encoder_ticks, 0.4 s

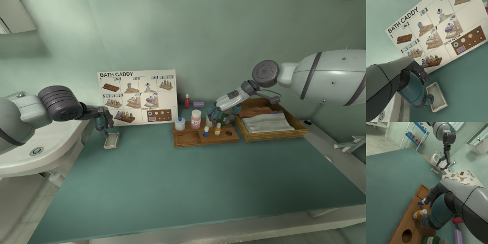R joints -42 118 66 106 126 -50 -64, 683 -233 125, 13 3 -99, 0 100 3, 40, tips 21 28 154, 30 88 154, 5 88 155. L joints 108 67 -81 118 52 -68 61, 721 309 86, -1 0 -100, -100 -7 1, 41, tips 22 -27 153, 30 -88 155, 5 -89 154. Torso joints 371. Base. Head -6 41. Camera 239 -8 528, 75 -7 -66, -10 -100 0
1568,3388,2797,3257,3478,1476,1318,40,21,28,154,30,88,154,5,88,155,3271,2813,1122,3389,2637,1270,2739,41,22,-27,153,30,-88,155,5,-89,154,371,0,0,2048,1983,2519

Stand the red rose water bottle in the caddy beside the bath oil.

1626,3373,2789,3275,3452,1469,1399,40,22,28,154,30,88,154,5,88,155,3272,2813,1122,3389,2637,1270,2739,41,22,-27,153,30,-88,154,5,-88,154,371,0,0,2048,1983,2519
